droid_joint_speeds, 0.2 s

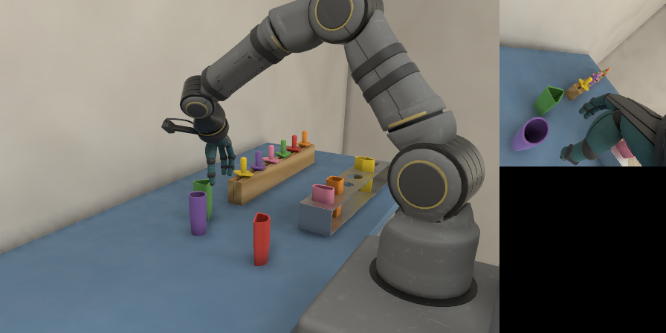R joints 9 28 7 96 -48 58 105, 517 -125 138, -1 0 -100, 17 -99 0, 59, tips 13 4 105, 20 75 105, 6 75 106. Torso joints 587. Base. Camera -25 620 452, 50 -81 -30, -85 -53 1

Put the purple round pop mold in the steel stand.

[-0.16, 0.38, 0.02, -0.48, 0.01, 0.17, -0.02, 0.26, 0.000, 0.000, 0.000, 0.000, 0.000, 0.000, 0.000, 0.000, 0.000, 0.000, 0.000, 0.000, 0.00]
